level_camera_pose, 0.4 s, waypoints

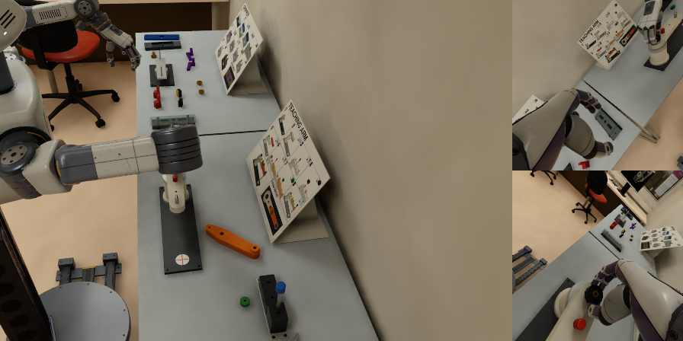R -208 970 1130, 0 100 0, -30 0 95, 28, tips 15 24 124, 24 68 125, 6 67 125, -10 42 56, -22 42 51. L -429 813 1490, 0 100 0, -99 0 15, 65, tips 15 -7 125, 24 -87 126, 7 -87 126, -10 -41 66, -22 -39 60. Base. Camera 1119, 4 65 76, 100 -6 0
R448742532500600500470500595028t500500500i500500500m500500500r500500500l500500500 L393703622500600500401500515065t500500500i500500500m500500500r500500500l500500500 B500500500

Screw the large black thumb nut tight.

R448742532499600499496501600013t502515496i499492498m499493497r500501500l501500500 Lm500499500
